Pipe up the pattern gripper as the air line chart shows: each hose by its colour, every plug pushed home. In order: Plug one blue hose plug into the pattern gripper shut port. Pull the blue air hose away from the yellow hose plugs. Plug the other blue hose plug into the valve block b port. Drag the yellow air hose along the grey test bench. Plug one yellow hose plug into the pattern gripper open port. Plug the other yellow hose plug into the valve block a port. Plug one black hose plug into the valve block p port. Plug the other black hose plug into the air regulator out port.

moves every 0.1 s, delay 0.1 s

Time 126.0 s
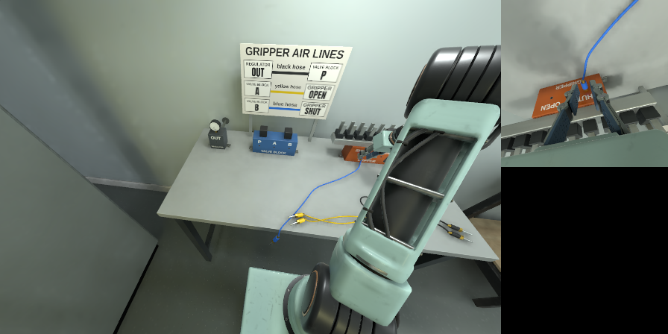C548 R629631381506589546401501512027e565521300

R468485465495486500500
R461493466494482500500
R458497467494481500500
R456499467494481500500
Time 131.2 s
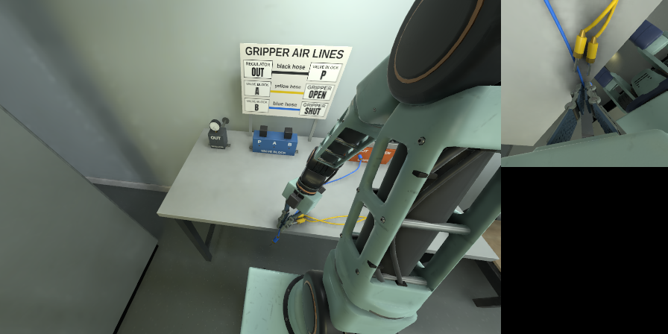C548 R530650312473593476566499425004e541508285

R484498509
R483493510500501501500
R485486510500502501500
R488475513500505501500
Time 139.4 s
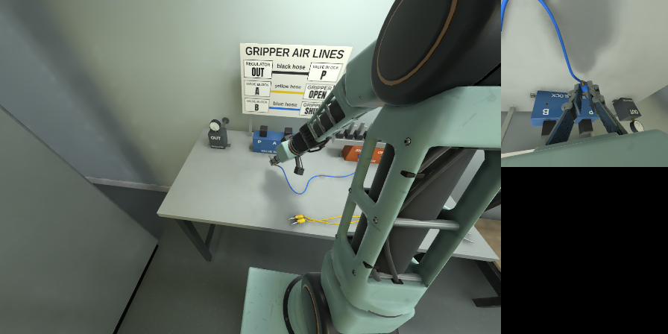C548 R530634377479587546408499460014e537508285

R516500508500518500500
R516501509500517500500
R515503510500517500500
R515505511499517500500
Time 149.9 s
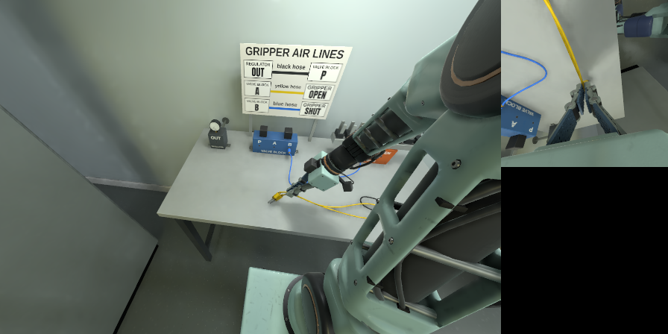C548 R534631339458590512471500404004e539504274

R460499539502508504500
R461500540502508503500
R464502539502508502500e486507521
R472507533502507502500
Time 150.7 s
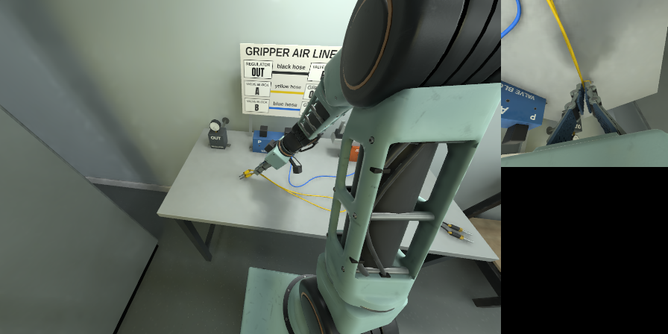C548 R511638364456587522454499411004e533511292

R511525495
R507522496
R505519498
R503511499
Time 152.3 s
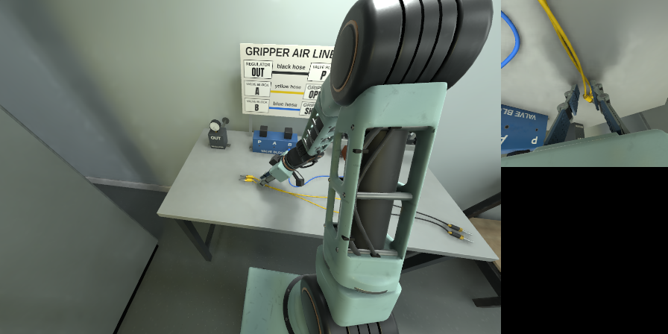C548 R515650362456587523454500411027e535515299

R498492501
R496482502500500500533
R492477505500495499500
R489477509500490499500
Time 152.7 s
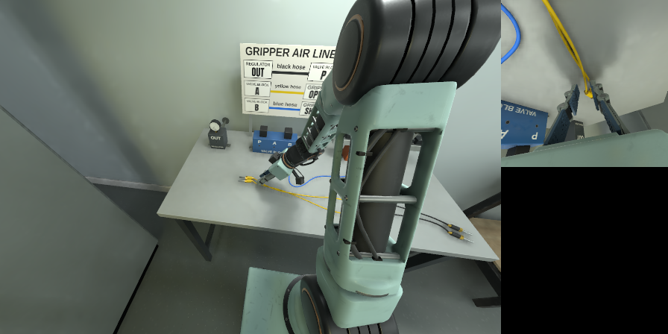C548 R514645362455587522455500411031e534512295

R486483512499486499500
R485489512499484499500
R486494511500484498500
R488495510500486499500
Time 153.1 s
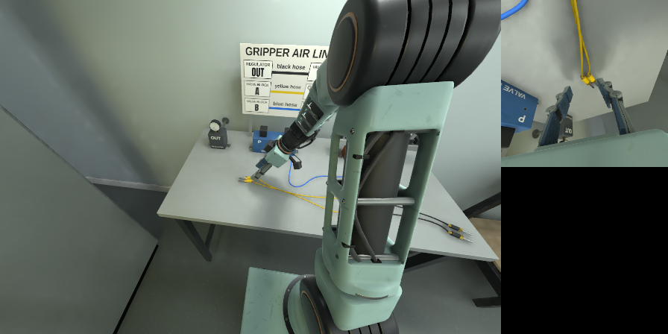C548 R508638368454588512475499403060e531514298

R490496508500489499500
R493498506500492499500
Re495503504
hold
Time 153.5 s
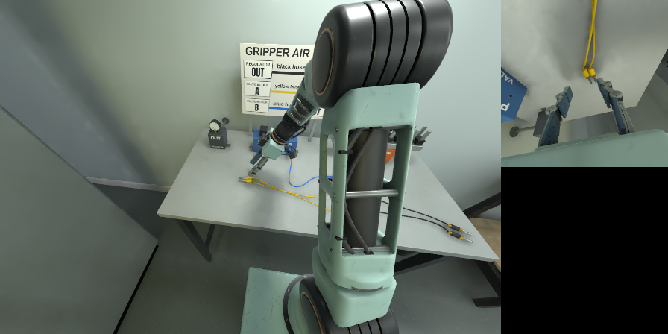C548 R504637371454589504490499401060e529516301

R500500500501500501500
hold
R500500500500500500500
hold
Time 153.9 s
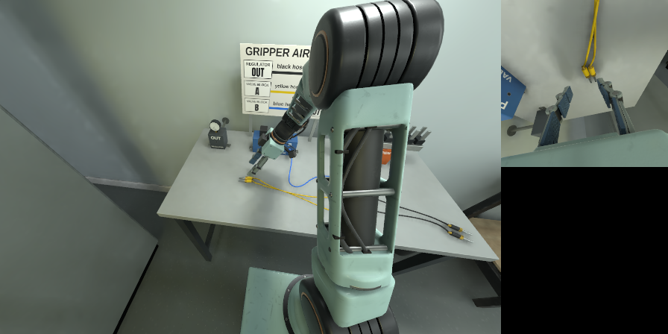C548 R504637371453588505490500400060e529516301

R499500500500500500460
R492505501500497500500
R481510501500494500500
R473515501500492500500
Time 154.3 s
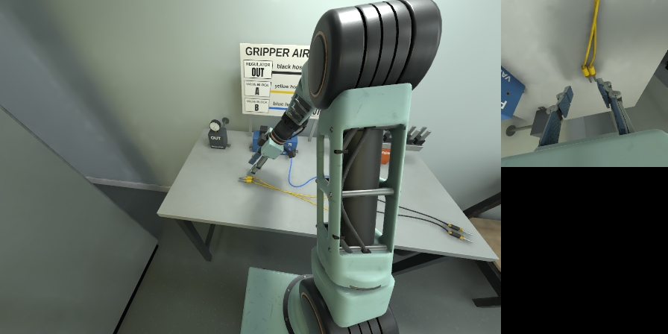C548 R502638371453588503493500400048e528518304

R472517500500491500500
R480518500501493500500
R491517499
R498512497
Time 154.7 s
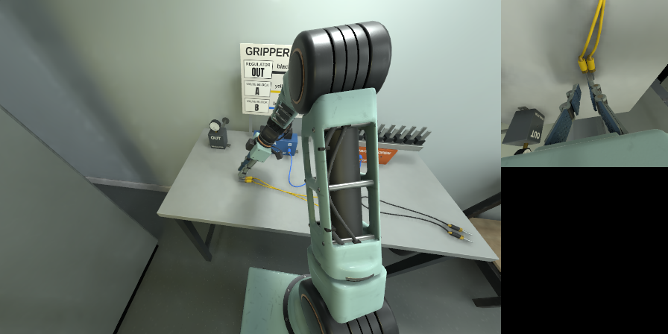C548 R492646371454589498504500400020e525522309

R501508495
R501506495
R501507497500500500500
hold
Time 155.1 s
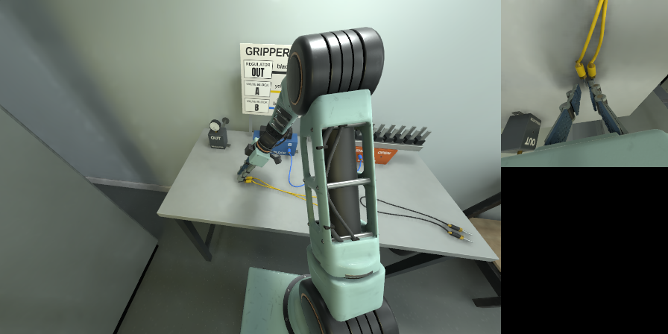C548 R492649370453588499504500400020e525523310

R500505499
hold
R500500500500500500480
hold
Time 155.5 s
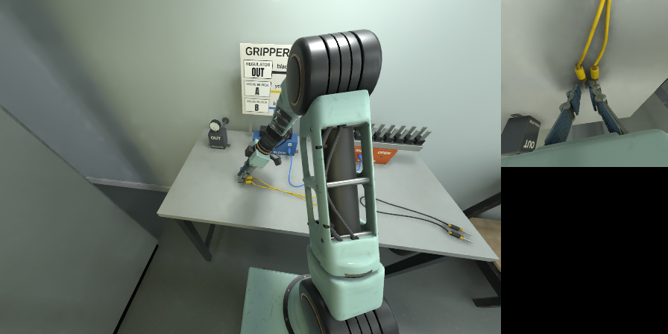C548 R492650369453588498504500400020e525523310

hold
hold
hold
hold
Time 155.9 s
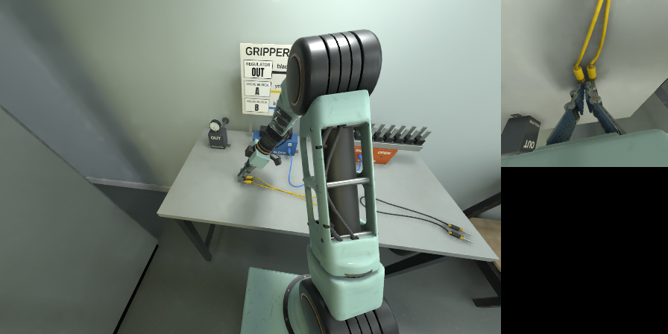C548 R492650369453588498504500400005e525523310

R499499503
R498497511500501500500
R497496518500503500500
R496498522500507500500e493507506
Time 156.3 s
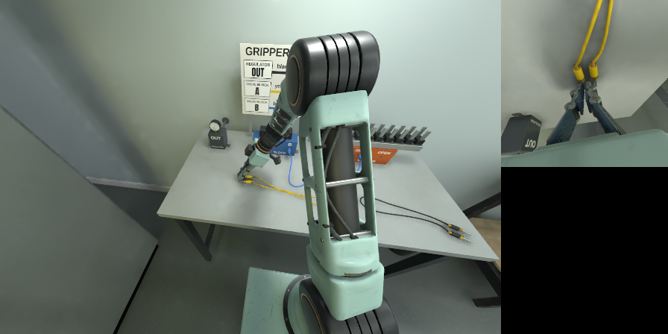C548 R491650372453588499503500400005e525525312

R496500522500510501500
R497503519500508501500
R499504514501505500500
R499503507
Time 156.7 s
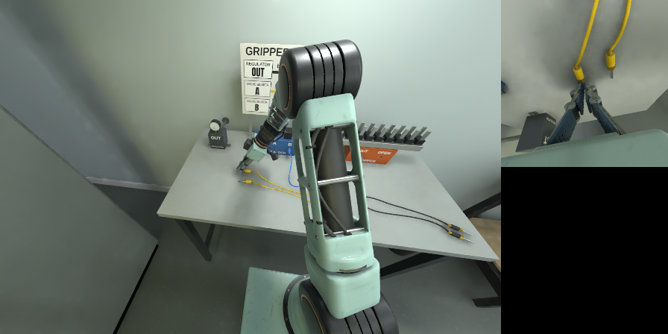C548 R490650381453588503492500400005e523527314

R499501502500501500500
R500500500
hold
hold
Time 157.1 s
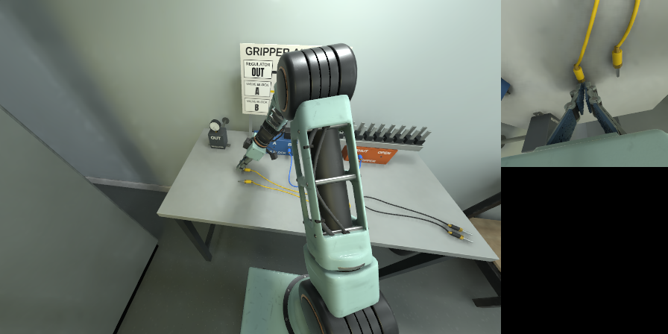C548 R490651382453588504490500400005e523528314

hold
hold
hold
hold
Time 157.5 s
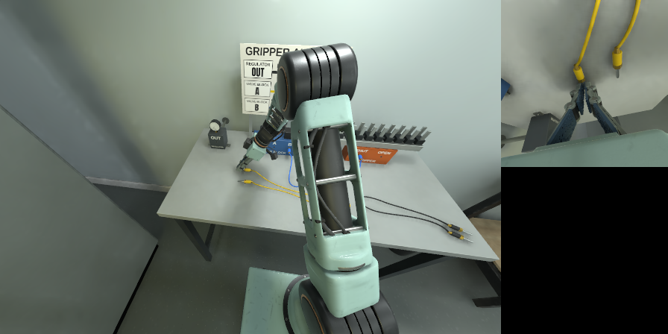C548 R490651382453588504490500400005e523528314

R500499500500500500538
R500498500
R500498500
R501499500
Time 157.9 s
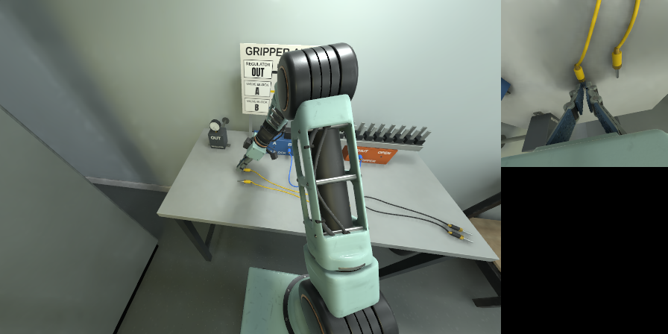C548 R490650382453588504490500400018e523527314

R509499499
R517498499
R522498499
R521499499
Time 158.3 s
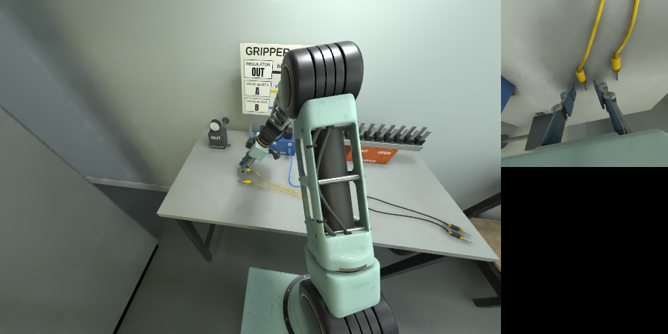C548 R495649382453588504490500400044e526526314

R514502499
R508505499
hold
hold
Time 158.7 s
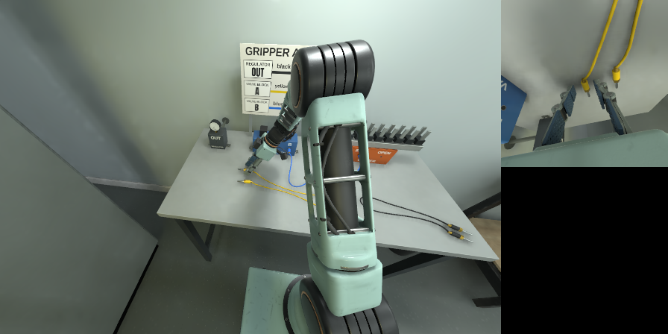C548 R500650381453588504490500400044e528527315

R504501498
R506501497500500499460
R505501498500500499460
R502501499500500500460
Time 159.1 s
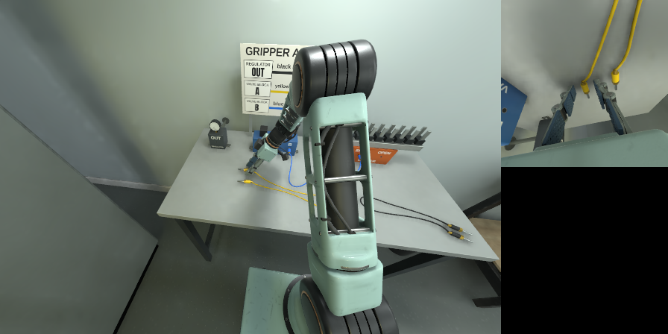C548 R502650380453588504490499400041e528526314

R501501501501500500464
R500500501
hold
hold
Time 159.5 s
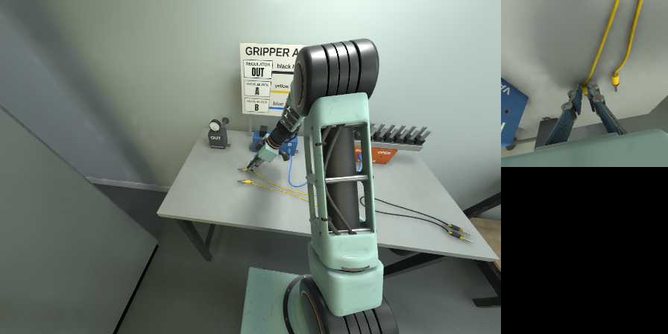C548 R502650380454588505490500400014e528526314

hold
R500498500
R503488499
R508476499e500490488
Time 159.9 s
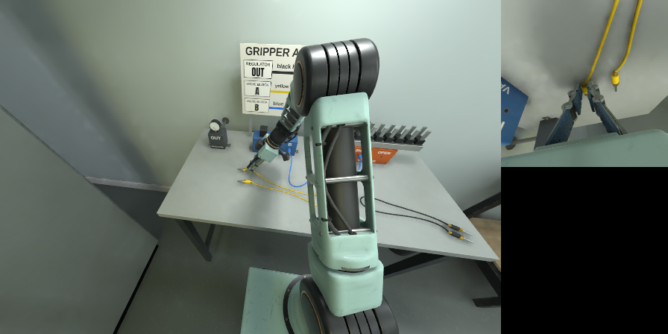C548 R502650380454588505490500400014e529525313

R515463498499501500500e502485482
R521457498499502500500e506482478
R533462496500506500500e511482478
R544473495500511500500e514485480
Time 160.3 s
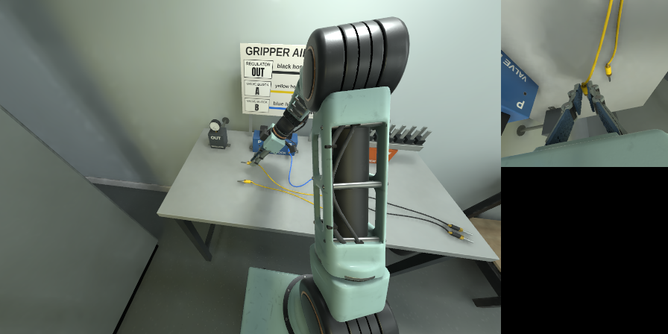C548 R510633380454589506487500401014e531517304

R551486494499514501500e515490484
R554495493499515500500e515493489
R556499493500516500500e515494491
R556499493500517500500
